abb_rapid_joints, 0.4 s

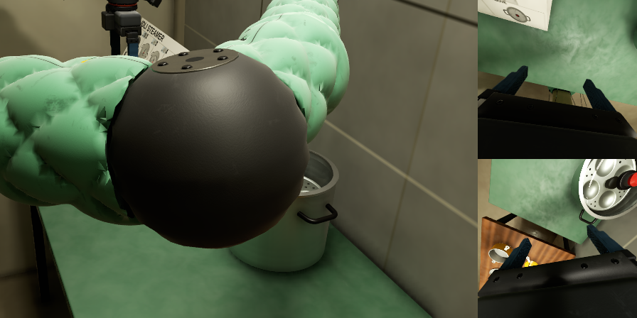R joints 119 63 -111 119 -78 87 104, 660 -336 1117, 1 0 -100, 78 62 1, 110. L joints 85 59 -76 130 -86 99 -109, 583 236 1072, 0 0 -100, 0 -100 0, 110. Torso joints 671. Base. Camera 190 -975 1485, 46 76 -46, 87 -48 7
T_ROB_R: MoveAbsJ [118.6,63.4,-111.5,118.6,-77.6,87.5,104.2], vmax, fine, tool0;
T_ROB_R: g_MoveTo 109.9;
T_ROB_L: MoveAbsJ [84.8,59.4,-75.7,130.3,-86.1,99.0,-109.0], vmax, fine, tool0;
T_ROB_L: g_MoveTo 109.5;
Set_torso [671.2];
Set_base [0.0,0.0,0.0];

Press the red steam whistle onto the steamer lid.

T_ROB_R: MoveAbsJ [119.7,69.9,-110.9,121.3,-78.3,90.8,101.3], vmax, fine, tool0;
T_ROB_L: MoveAbsJ [84.7,59.4,-75.8,130.1,-86.2,99.0,-109.1], vmax, fine, tool0;
